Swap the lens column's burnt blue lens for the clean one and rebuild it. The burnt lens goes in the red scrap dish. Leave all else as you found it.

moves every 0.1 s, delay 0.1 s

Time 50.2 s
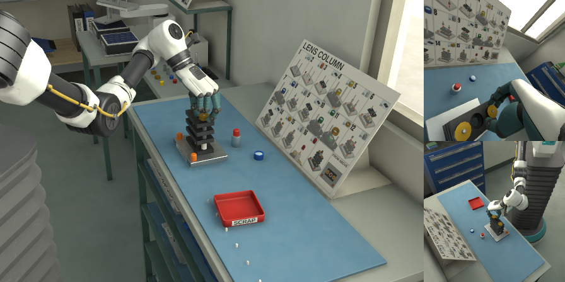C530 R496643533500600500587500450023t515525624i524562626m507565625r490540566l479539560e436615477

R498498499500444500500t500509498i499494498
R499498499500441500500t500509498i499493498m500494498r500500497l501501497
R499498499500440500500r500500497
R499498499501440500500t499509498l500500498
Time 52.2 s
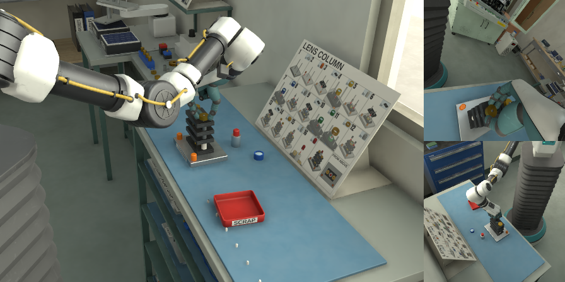C530 R495643533500600501408500540019t516528624i524563625m507563625r490542556l478542551e468603467

R499498500500505500500t500502500i500499500m500499500r500499500
R499498500500512500500t501499500i500502500m500501500
R499499499500527500500t501497500i500504500m500503500
R499499499500542500500t500495500i500507500m500506500
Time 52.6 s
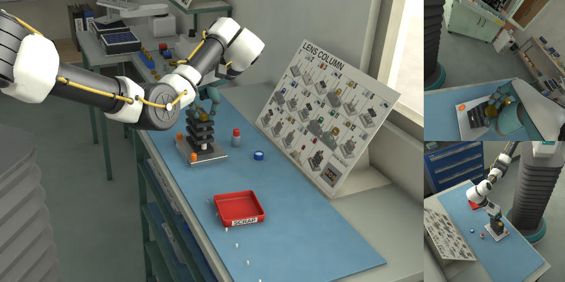C530 R496643533500600500411500546022t516527624i524564626m507564625r490542556l478542551e468605465

R499499498500552500500t499494500i500507500m500507500r500499502l500499501
R498498498500556500500t499497500i500504500r500499506l500498505
R497498499500558500500r500499505l500499504
R497498500501558500500t499501500l501499506
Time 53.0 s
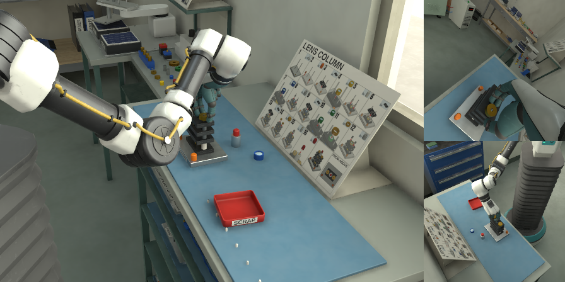C530 R496643533501600499457501590034t516522624i524571626m507571625r490541558l478540552e468617448

R497498501501558500500r500500502
R498499500500558500500r500500502l501499504
R499499500500559500500r500500502l500500502
R499499500499559500500r500500502
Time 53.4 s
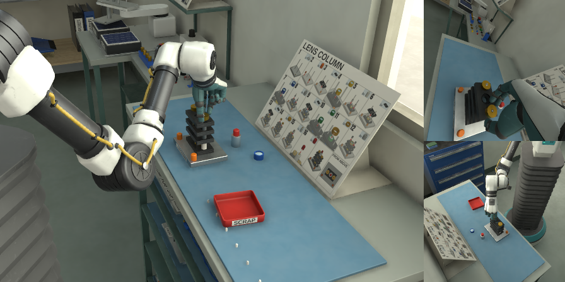C530 R495643533499600500534500594034t515522624i524571626m507571625r490541563l479539558e455627446

R499499500499559499500r500500502
R498499500498561499500t500502500i500497500m500498500r500500502
R498499500498561500500t500505500i500494500m500495500
R498499500498561500500
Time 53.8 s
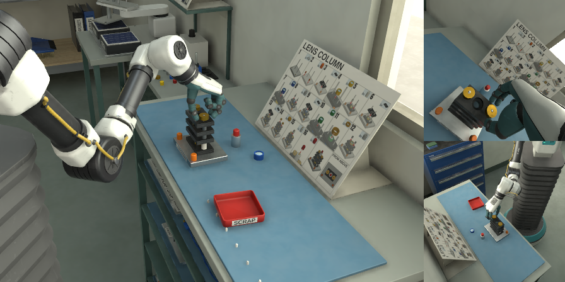C530 R496643533499600501587500549034t515523624i524571626m507571625r490541565l478539559e438629459

R498498500498558500500t500504500i500494500m500495500
R498498499498554499500t500501500i500494500m500495500
R498497499499542499500t500499500i500494500m500495500
R498498499499525500500t501500500i500498500m500499500
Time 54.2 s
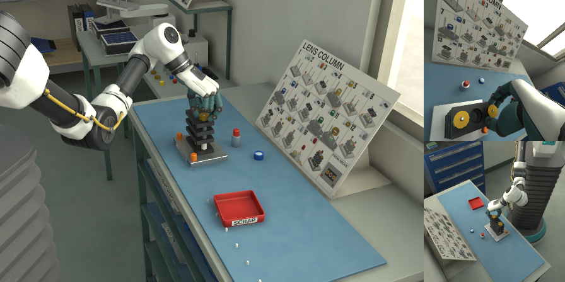C530 R496643533500600501593501463023t515527624i524564626m507565625r490541566l478539559e435618474

R498498499499508500500t501506499i499498499m500499499
R497498498499497500500t501510498i499496498m499496498r500500497l501500498
R497498499500481500500
R498498499500464501500i499495498r500500497l501500497
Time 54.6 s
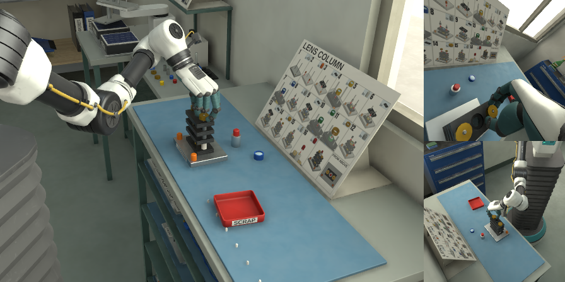C530 R496643533500600500584500445021t515528624i524562626m507565625r490541565l479539559e436614478

R498498499500450500500t500508498i499494498m500495498r500500497
R499498498500443500500t499509498i499493498l500500498
R499498498500439500500r500500497l500500498
R499498499500438500500r500500497l500500498
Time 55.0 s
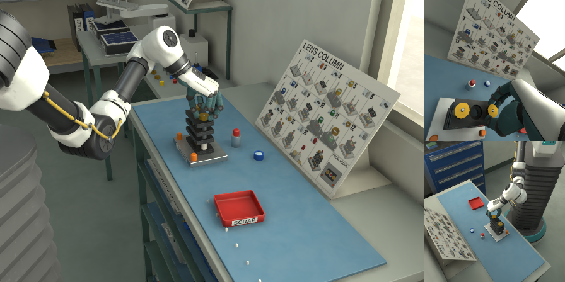C530 R496643533499600500600501502020t516528624i524562625m506564625r490540561l479539556e435624467

R499497499501439499500l500501498
R499497499501441500500t498510497i498494498r500501497l500501498
R499498499501442500500
R499498499501441500500l500501498
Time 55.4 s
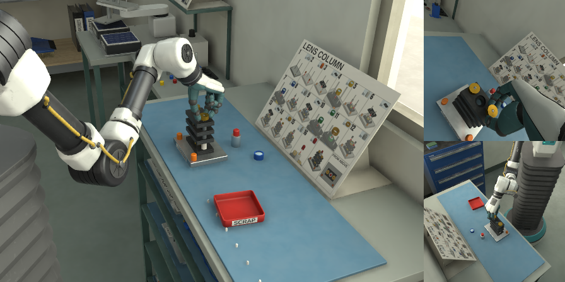C530 R495643533500600499566501575020t516528624i524562625m506564625r490541558l479540553e445629452

R499497499501441500500r499501499
R500497499500442501500
R500497499500441501500
R500497500501442501500r500501499l500501499
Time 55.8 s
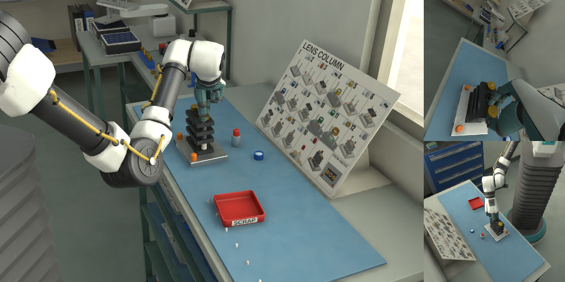C530 R495643533501600499503501600020t515528624i524562625m506564625r490542557l478541551e463623445

R500497500501443501500
R500497500501446501500
R500497500501451500500
R499496500500465500500
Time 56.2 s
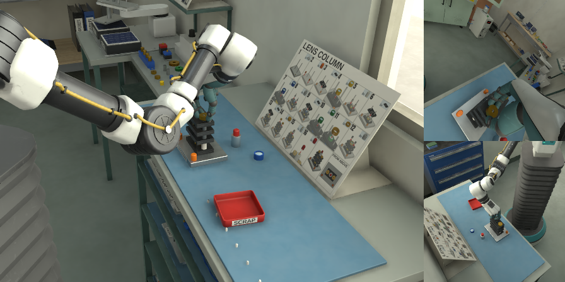C530 R495643533500600500425500566020t515528624i524562625m506564625r490543556l478542551e469611458

R499494500500483500500
R499494500
hold
hold
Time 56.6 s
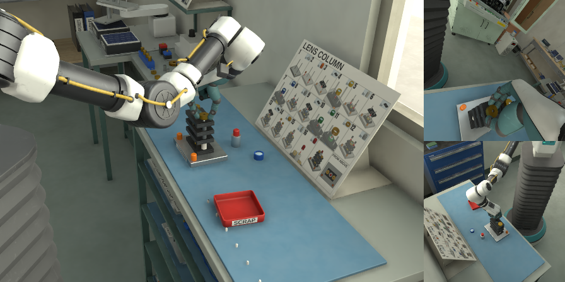C530 R495643533500600500408500540020t515528624i524562625m506564625r490543556l478542551e468603467

hold
R499492501
R499486500500501500500
R498482498500505500500
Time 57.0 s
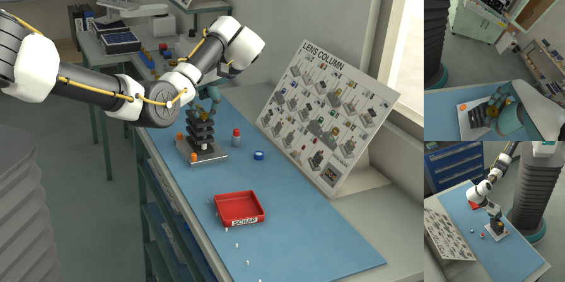C530 R495642533500600500408500540020t515528624i524562625m506564625r490543556l478542551e468603467

R497483494500509500500
R496489489500514500500
R495494485500518500500
R494498483500520500500
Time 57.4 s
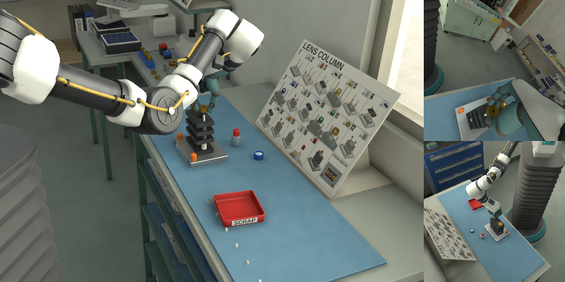C530 R495637531500600500413500550020t514528624i524562625m506564625r490543556l478542551e470606461

R494500483500520501500
R494502484500520501500
R494503485500520500500
R494504485500520500500
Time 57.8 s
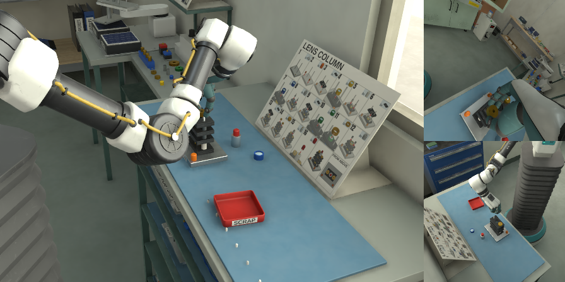C530 R493637525500600500431500572020t514528624i524562625m506564625r490543556l478542551e473613445

R494505485500520500500
R494506485500520500500
R495507486500519500500
R495508487501520500500
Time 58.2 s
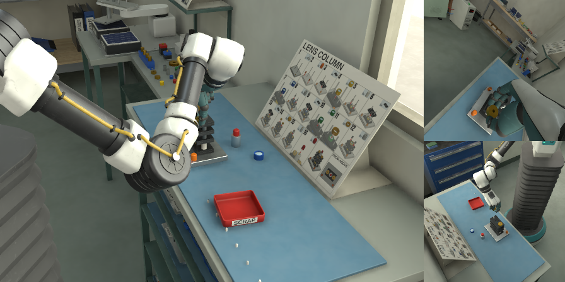C530 R491640519500600499453500588020t514528624i524562625m506564625r490543556l478542551e475616430

R495509488501520500500
R495510488500520500500
R495510489500520500500
R496510490500519500500
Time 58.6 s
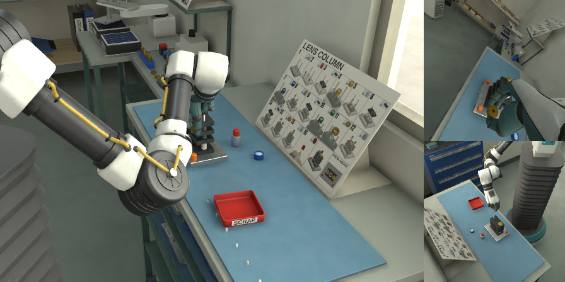C530 R490644514500600500479500598020t513528624i524562625m506564625r490543556l478542551e474618418

R496512491500520500500
R496513492500520500500
R496513493500520500500
R497513494499519499500
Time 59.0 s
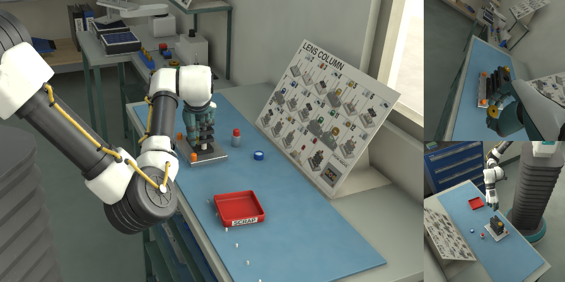C530 R489649510499600501507500600020t513528624i524562625m506564625r490543556l478542551e469622411

R497514495499520499500
R497514496500520499500
R497515495500520500500
R498515496500520500500
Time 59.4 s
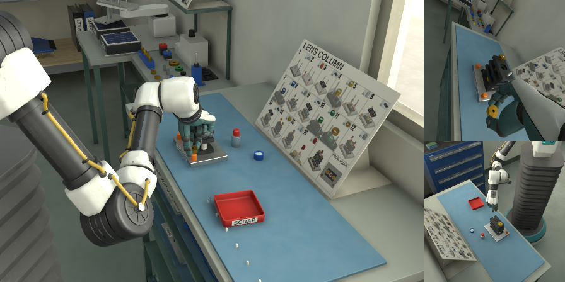C530 R488655508500600500534500594020t513528624i524562625m506564625r490543556l478542551e458630412

R498515497499520500500
R498515498499520499500t502510498
R498515499500520499500
R498515499500520500500
